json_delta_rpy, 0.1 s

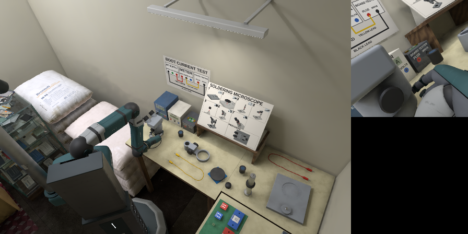R 388 -402 860, 93 -28 -26, -29 -96 0, 43, tips 15 9 125, 15 89 126, 6 45 62. Base. Camera -743 -348 2156, 68 -13 -72, -27 -96 -9

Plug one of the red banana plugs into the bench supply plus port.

{"arm": {"position": {"x": 1.2, "y": 2.1, "z": -0.4}, "rotation": {"roll": 0.0, "pitch": 0.0, "yaw": 0.4}, "grip": 0.30}}
